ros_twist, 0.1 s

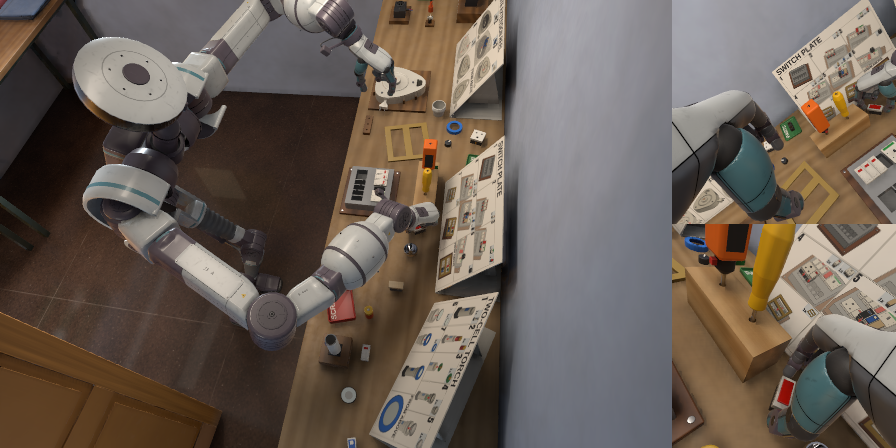R 807 62 35, -8 13 -99, 86 51 0, 30, tips 21 23 153, 22 93 154, 9 54 92. L 637 349 346, 0 0 -100, -99 14 0, 41, tips 21 -16 153, 21 -100 154, 9 -54 93. Base. Camera 845 -699 1335, -21 48 -85, 97 20 -13

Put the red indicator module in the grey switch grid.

right_twist: {linear: {x: 0.000, y: 0.000, z: 0.000}, angular: {x: 0.00, y: 0.00, z: 0.00}}
right_gripper: {position: 0.035}
right_thumb: {thumb_x: 0.000, thumb_y: 0.000, thumb_z: 0.000}
right_index: {index_x: 0.000, index_y: 0.000, index_z: 0.000}
right_middle: {middle_x: 0.000, middle_y: 0.000, middle_z: 0.000}
left_twist: {linear: {x: 0.000, y: 0.000, z: 0.000}, angular: {x: 0.00, y: 0.00, z: 0.00}}
left_gripper: {position: 0.041}
left_thumb: {thumb_x: 0.000, thumb_y: 0.000, thumb_z: 0.000}
left_index: {index_x: 0.000, index_y: 0.000, index_z: 0.000}
left_middle: {middle_x: 0.000, middle_y: 0.000, middle_z: 0.000}
cmd_vel: {linear: {x: 0.000, y: 0.000}, angular: {z: 0.00}}
